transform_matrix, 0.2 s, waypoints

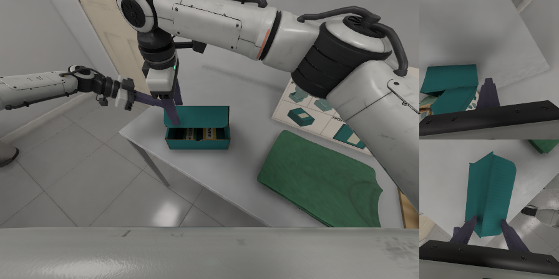R 478 104 179, 12 0 -99, -99 0 -12, 70. L 618 203 91, 28 -74 -61, 95 30 8, 0. Base. Head 0 54. Camera 143 0 491, 58 0 -81, 0 -100 0
right matrix: 0.004 -0.993 0.117 0.478 -1.000 -0.004 0.000 0.104 0.001 -0.117 -0.993 0.179; gripper: 0.070
left matrix: -0.125 0.951 0.282 0.618 0.602 0.298 -0.740 0.203 -0.788 0.077 -0.610 0.091; gripper: 0.000
base: 0.000 0.000 0.000
head: 0.001 0.948

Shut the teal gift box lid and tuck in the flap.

right matrix: 0.004 -0.993 0.117 0.478 -1.000 -0.004 0.000 0.104 0.000 -0.117 -0.993 0.179
left matrix: -0.002 1.000 0.004 0.619 0.705 0.004 -0.709 0.138 -0.709 0.001 -0.705 0.056
base: 0.000 0.000 0.001
head: -0.001 0.948
